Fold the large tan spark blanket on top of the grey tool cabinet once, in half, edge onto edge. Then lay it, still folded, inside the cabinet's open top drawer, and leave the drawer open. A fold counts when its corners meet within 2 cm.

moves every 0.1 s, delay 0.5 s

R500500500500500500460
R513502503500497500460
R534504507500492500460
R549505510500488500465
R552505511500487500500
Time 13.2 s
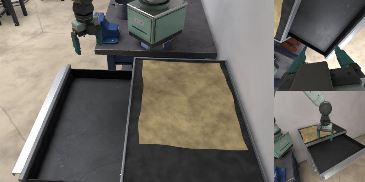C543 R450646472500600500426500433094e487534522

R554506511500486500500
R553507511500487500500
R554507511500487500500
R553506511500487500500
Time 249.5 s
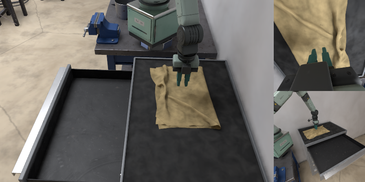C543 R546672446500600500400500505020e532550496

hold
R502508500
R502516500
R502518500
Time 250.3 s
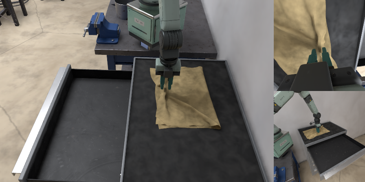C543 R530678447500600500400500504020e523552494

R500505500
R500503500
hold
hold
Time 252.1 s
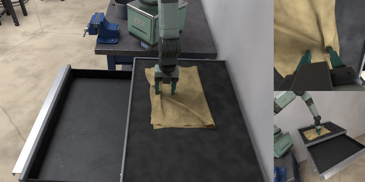C543 R529685447500600500400500505057e523557491

R493494500500500500473
R490498501
R491499501
R495501501
R498504500
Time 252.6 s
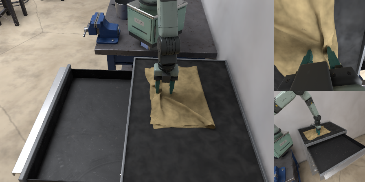C543 R528684447500600500400500505048e522556491

R500507500
R500507500
hold
R500501500
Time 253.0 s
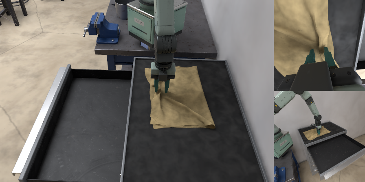C543 R525682447500600500400500505024e520555492

hold
hold
R499500500500500500490
R499500500500500500490
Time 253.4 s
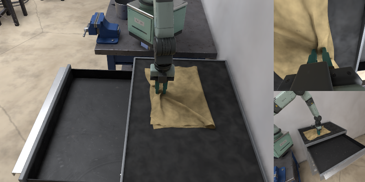C543 R525685447500600500400500505021e520557491

R498500500500500500490
R498501500
R498501500
R498500500
R498500500500500500494
R498500500500500500495
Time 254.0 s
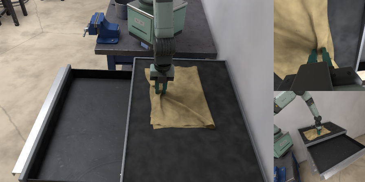C543 R525685447500600500400500505021e520557491

R498496500
R496491500
R494489500
R491489501
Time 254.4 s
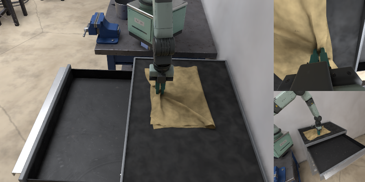C543 R524685447500600500400500505011e519557491

R488490501
R488492501
R492496501
R497498500
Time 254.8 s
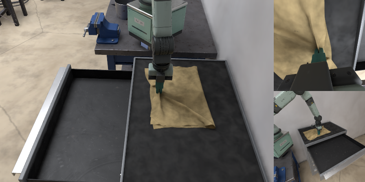C543 R523683447500600500400500505003e519556492

hold
hold
hold
R499507500
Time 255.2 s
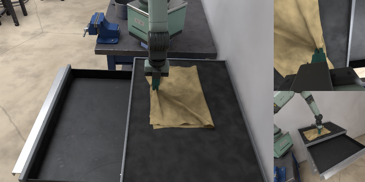C543 R518679447500600500400500505003e516553494

R498513500
R497515501
R498511500
R498509500
R499507500
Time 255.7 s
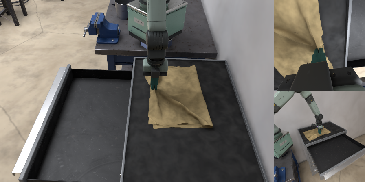C543 R518678447500600500400500505003e515552494

R500504500
R500503500
hold
R500503500
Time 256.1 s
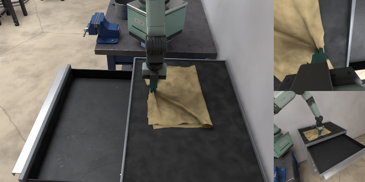C543 R517683448500600500400500505003e515556492

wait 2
R499503500500500500540
R498503500500500500540
R497503500500500500540
R497503501500500500539
R497503501
R497503501
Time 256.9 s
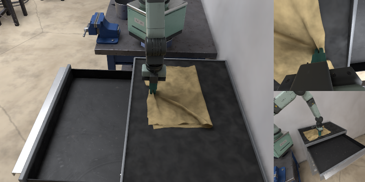C543 R517685447500600500400500505003e515557491

R497503501
R497503501
hold
hold
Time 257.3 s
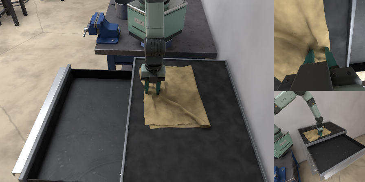C543 R516685447500600500400500504042e514557491

hold
R499498501e494499502
R501491501
R506482500
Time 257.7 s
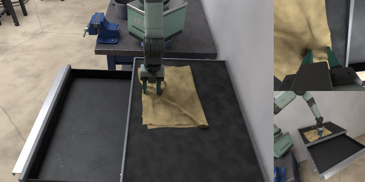C543 R515685447500600500400500504045e514557491

R514475499
R525474499
R536477498
R546486497
R550496496
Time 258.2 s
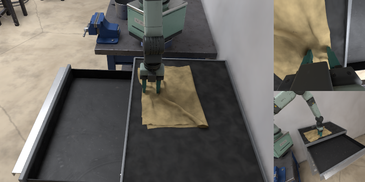C543 R515684448500600500400500504046e512556492

R553502497
R556502497
R554501497
R551502497
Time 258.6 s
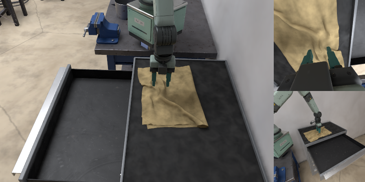C543 R527673447500600500400500504046e518549496

R533502498
hold
hold
hold
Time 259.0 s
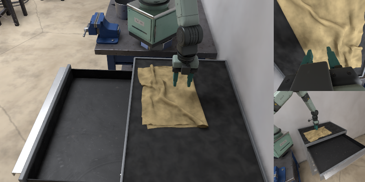C543 R549673446500600500400500504046e532551496

R500500500
R499501500500499500475
R496509498500496500500
R492518496500494500500
R493521496500495500500
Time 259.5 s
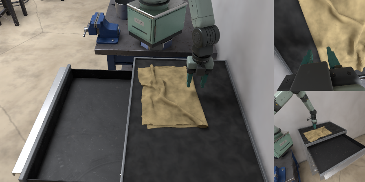C543 R560673446500600500400500505046e541553496

R497517498
R499513499
R499511500
R500509500
R500507500
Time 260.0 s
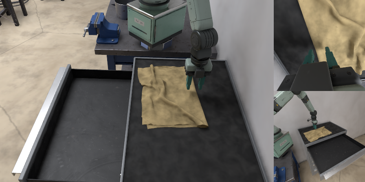C543 R559676445500600500400500501038e540556494

R500505500
hold
hold
hold
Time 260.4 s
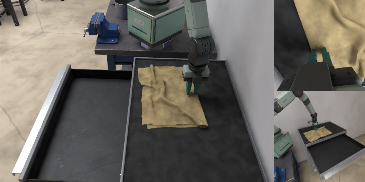C543 R557683444500600500400500498021e540560491

R501500501500500500490
R502500501500500500490
R502501500500499500490
R502501500500499500493
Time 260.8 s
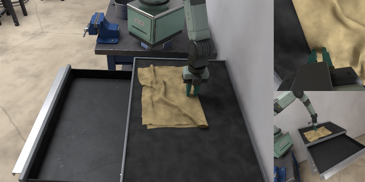C543 R557685444500600500400500498021e540561491

R502500500500500500494
hold
R502501500500500500495
R502500500
R504496500
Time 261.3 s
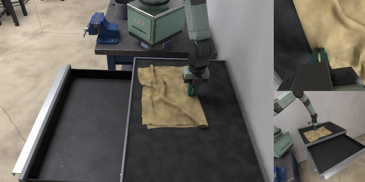C543 R558685444500600500400500498012e540561491

R505492500
R510489500
R514489500
R517490500
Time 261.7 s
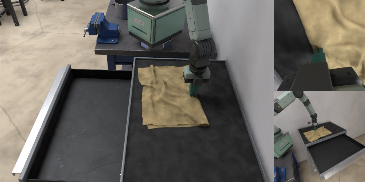C543 R559685444500600500400500497002e541561491

R517492500
R511495500
R505498500
hold
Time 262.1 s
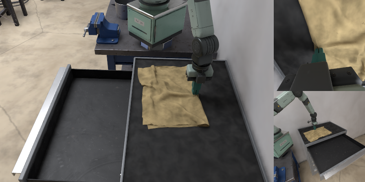C543 R562682444500600500400500497002e542560492

hold
hold
hold
R514501500500502500500
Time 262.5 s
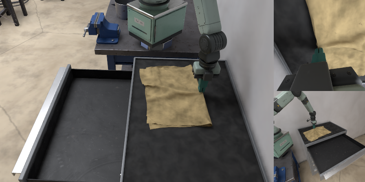C543 R567679444500600500400500497002e545558494

R527503499500503500500
R535503499500503500500
R533503499500503500500
R533505499500503500500
R530507498500503500500
R523508498
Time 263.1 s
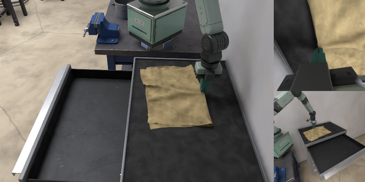C543 R571679445500600500400500499002e546559494

R517508499
R509506500
R504503500
hold
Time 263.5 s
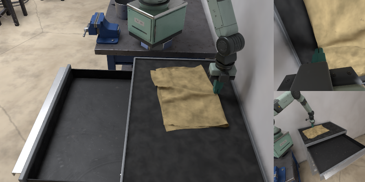C543 R583681444500600500400500503002e555564494

hold
R500499500500500500514
R501498500500500500513
R501496499
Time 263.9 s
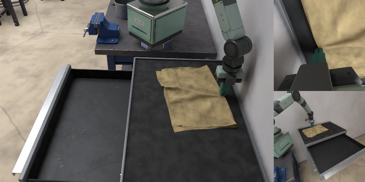C543 R590684444500600500400500504002e560568494

R500493500
R493482501
R485472504
R473474512500495500500e476468508
R463485522500490500500
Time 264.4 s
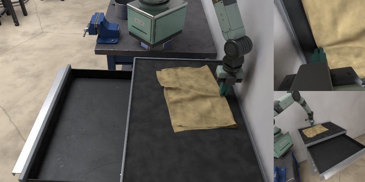C543 R591683444500600500400500504012e560568494

R455494529500487500500
R454498532500486500500
R454500533501486500500
R453501533501486500500
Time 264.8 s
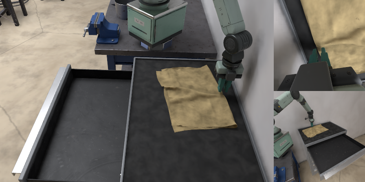C543 R589678444500600500400500504015e558562496

R452501533500485500500
R454501532500485500500
R452501533500486500500
R452500533501486500500
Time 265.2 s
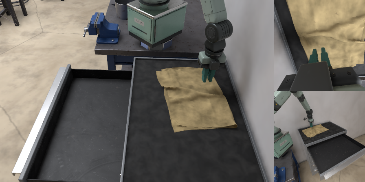C543 R573673453500600500401500490015e546550500

R452500534501486501500
R457500531500487501500
R473500520500492500500
R489500508
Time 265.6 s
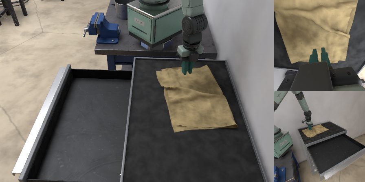C543 R551673468500600500406500467015e534542503

hold
R500500500500500501500
hold
hold
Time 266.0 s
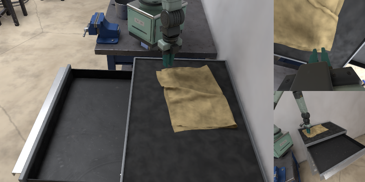C543 R532673481500600500414500449015e523537507

R496503496500508500500
R491507492500516500500
R489509491500519500500
R489509491500520500500
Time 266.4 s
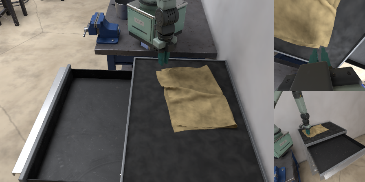C543 R530673483500600500415500447015e521537508

R489508491500520500500
R489508492500519500500
R489510493500517500500
R492512494500514500500
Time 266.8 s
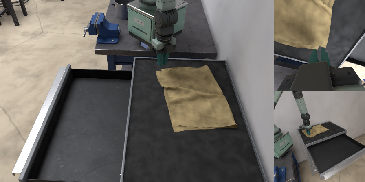C543 R528674482500600500410500456015e521538507

R496515496500509500500
R499515499
R500512500
R500508501
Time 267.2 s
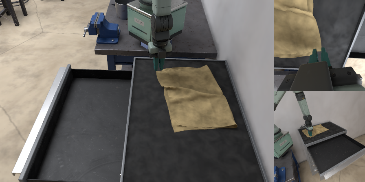C543 R524677479500600500402500479015e519541503

R502504504
R503502508
R505502512
R506501514
